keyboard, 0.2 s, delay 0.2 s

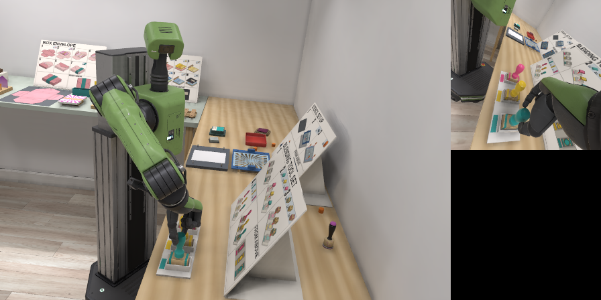R -57 574 799, -1 100 -4, 48 4 88, 20, tips 12 22 124, 19 69 125, 7 44 72, -10 41 64. Base. Camera 675, 4 39 92, 100 -10 0

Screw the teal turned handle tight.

> x20 thumb 6 7 0 index -4 -7 -2
